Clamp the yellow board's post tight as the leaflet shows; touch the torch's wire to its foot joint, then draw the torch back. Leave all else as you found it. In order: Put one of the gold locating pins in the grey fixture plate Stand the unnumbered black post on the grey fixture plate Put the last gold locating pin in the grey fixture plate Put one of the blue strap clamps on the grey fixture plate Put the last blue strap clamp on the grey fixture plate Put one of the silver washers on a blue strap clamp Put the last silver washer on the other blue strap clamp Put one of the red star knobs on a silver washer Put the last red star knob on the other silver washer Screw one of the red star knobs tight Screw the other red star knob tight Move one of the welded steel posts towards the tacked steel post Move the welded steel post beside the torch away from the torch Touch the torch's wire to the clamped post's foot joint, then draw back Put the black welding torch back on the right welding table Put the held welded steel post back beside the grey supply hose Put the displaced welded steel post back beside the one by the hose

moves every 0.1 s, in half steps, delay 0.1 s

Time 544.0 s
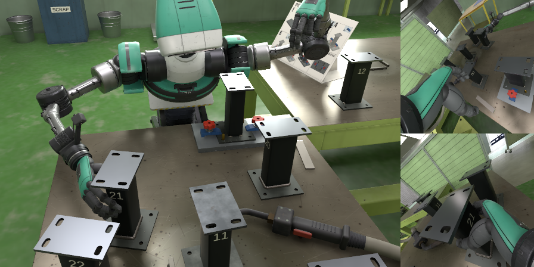C534 R455648412592538487486500401081t515504624i521605624m504594625r488597622l472603603e378645518 L576591517495599491549510587076t515499624i524408625m506407625r490460566l479461560e610616581

Rm500495500r500496500
Rm500495500r500496500
Rt500510500i500492502m500499500r500496500
Rt501526499i499484504m500495500l500499501
Rt502540494i499478504m500491500l500498501
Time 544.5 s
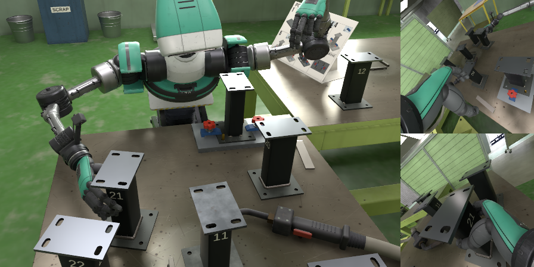C534 R455648412592538487486500401079t515504624i521604624m504591625r488592622l472605602e378645518 L576591517495599491549510587076t515499624i524408625m506407625r490460566l479461560e610616581

Rt503544491i499481502m500488499
Ri500484502r500494500l500497501
Ri500488502l500497502
Rr500494500l500497502
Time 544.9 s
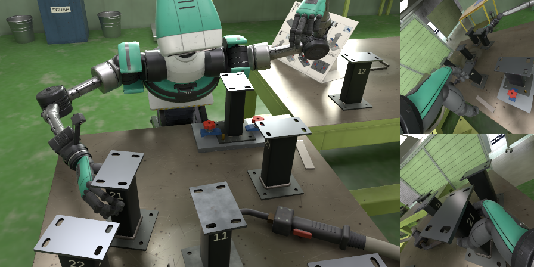C534 R455648412592538488487501401070t515506624i520593627m504590625r488591622l473599605e378645518 L576591517495599491549510587076t515499624i524408625m506407625r490460566l479461560e610616581

Rl499497501
hold
R500496500i500485502l500497501
R500482502l500498501
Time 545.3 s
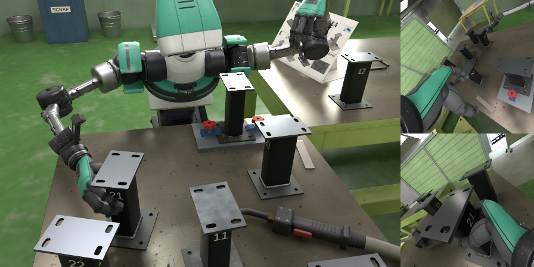C534 R455648412592538488487501401072t515506624i521596627m504590625r488591622l473592608e378645518 L576591517495599491549510587076t515499624i524408625m506407625r490460566l479461560e610616581

R499464504l499501500
R500448506
R500432506i501483501m501490499l500499500
R497426511
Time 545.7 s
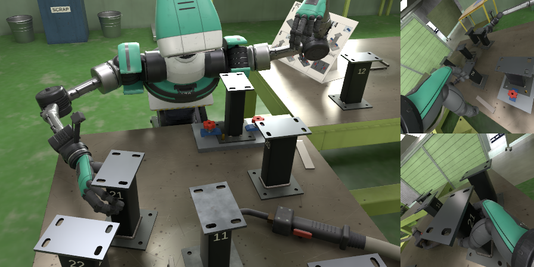C534 R455645412592538488486502401071t508506624i520593627m503591625r487592622l472594607e378643518 L576592516495600491549510587076t515499624i524408625m506407625r490460566l479461560e609616581

R495430514t510542492r501494500l501499501
R496452509
R497472505
Rl501497501
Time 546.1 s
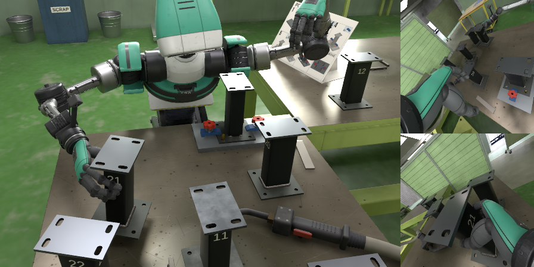C534 R454635413592538487486501401069t507506624i520591627m504591625r487592622l472595607e378641518 L576591517495599491549510587076t515499624i524408625m506407625r490460566l479461560e609616581

hold
hold
hold
Rl501496501
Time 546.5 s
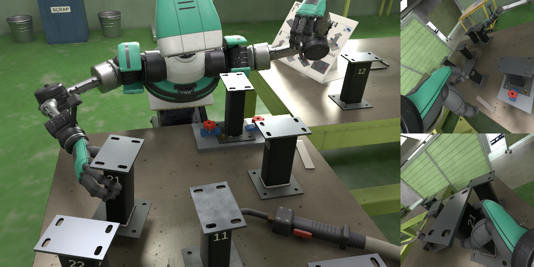C534 R455636413592538487486501401069t507506624i520590627m504591625r487592622l472594607e378641518 L576591516495599491549510587076t515499624i524408625m506407625r490460566l479461560e609616581

R498484507499500502500
R498480509
hold
hold
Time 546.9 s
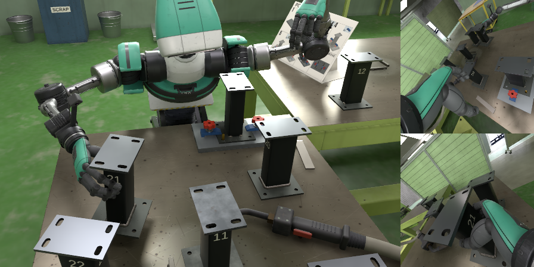C534 R455635413592538487486501401069t507506624i520590627m504591625r487591621l472594608e378641518 L576591516495600491549510587076t515499624i524408625m506407625r490460566l479461560e609616581

hold
R501488510
R508488531500496498500
R514490556499490496500
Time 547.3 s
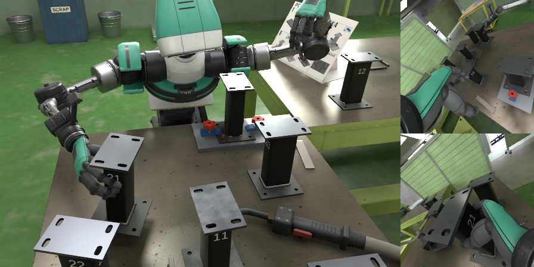C534 R455635414592538487486501401069t508506624i520590627m504591625r488591621l472594608e377641519 L576592516495600491549510587076t515499624i524408625m506407625r490460566l479461560e609616581

R521490573501486496500
R522490577501486496500e472494536
R524490576501484496500e475494533
R526490576500484494500e479498530
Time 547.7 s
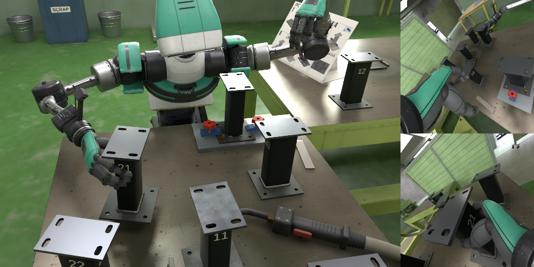C534 R459636428594535496495502400069t508506624i520590627m504591625r488591621l472594608e371641525 L576591516495599491549510587076t515499624i524408625m506407625r490460566l479461560e610616582

R533492572500484494500e482500525
R540492568501484496500e488498518
R551492563501486496500e496498507
R558490557501488498500e501500498
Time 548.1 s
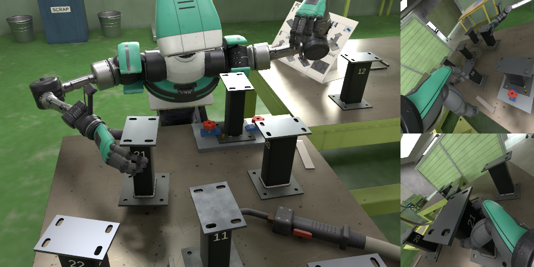C534 R467637441595531506506503400069t507506624i520590627m504591625r488591621l472594608e369641529 L576592516495600491549510587076t515499624i524408625m506407625r490460566l479461560e610616582

R564494548500490500500e511502485
R567494536500492500500e516504475
R571492527498492499500e523502467
R575492526498492500500e527502462
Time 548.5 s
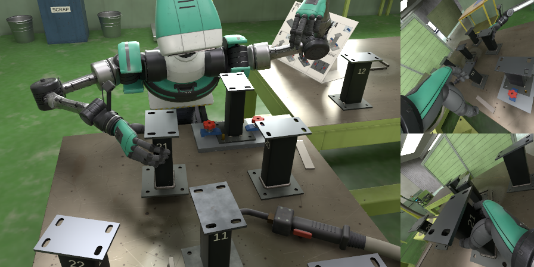C534 R478638449595530512511504401069t507506624i520590627m504591625r488591621l471594608e370641527 L576591516495599491549510587076t515499624i524408625m506407625r490460566l479461560e610616582

R574490524498494500500e531502461
R575492526500494500500e534502462
R575496526500494500500e536504462
R574496524498494500500e540504461
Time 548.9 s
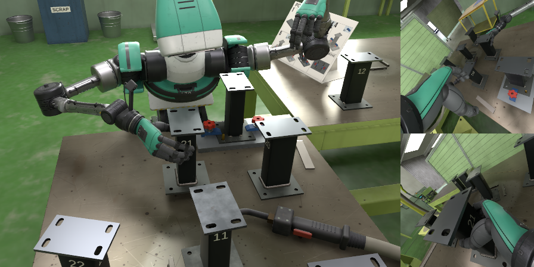C534 R495639455594530517517504402069t507506624i520590627m504591625r488591621l471593608e379643517 L576591516495599491549510587076t515499624i524408625m506407625r490460566l479461560e610616582

R574498522498494500500e541506460
R572496523498494500500e544506464
R564494523500494500500e541504469
R551490522e533502475
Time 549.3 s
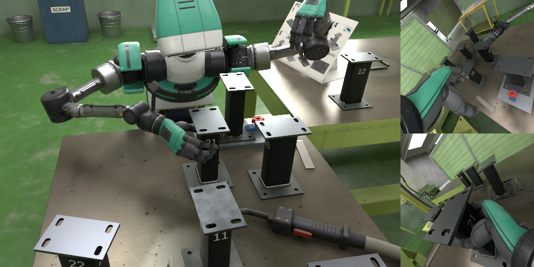C534 R511641459593530522521504402069t507506624i520590627m504591625r488591621l471593608e387644510 L576592516495599491549510587076t515499624i524408625m506407625r490460566l479461560e610616582

R528490513498498500500e519500485
Re507500494
hold
R495484505
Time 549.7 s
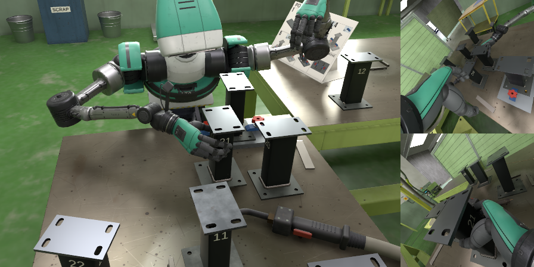C534 R517642460593530523523504403069t507506624i520590627m504591625r488591621l471593608e390645508 L577592516495599491549510587076t515499624i524408625m506407625r490460566l479461560e610616582

hold
R497488505
R495494505
R493498506
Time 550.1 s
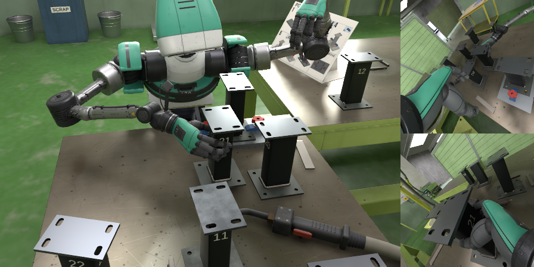C534 R516641460593530523523504403069t507506624i520590627m504591625r488591621l471593608e390645508 L576592516495599491549510587076t515499624i524408625m506407625r490460566l479461560e610616582

R494498508
R496498507
R498498507
R497498505
